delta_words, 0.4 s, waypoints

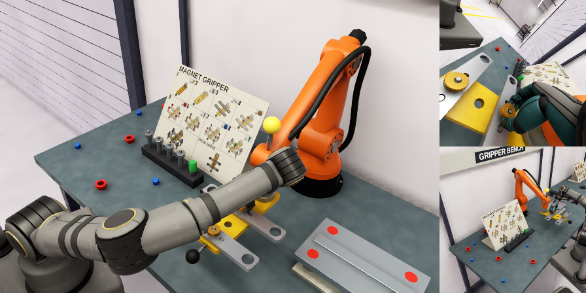R 63 613 592, 0 100 0, -54 0 84, 21, tips 12 23 104, 18 57 106, 3 55 104. Base. Camera 782, 1 60 80, 100 -1 0

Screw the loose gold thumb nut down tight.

R left 1 cw 34 close 15t504519494i499487496m501496499 B500500500
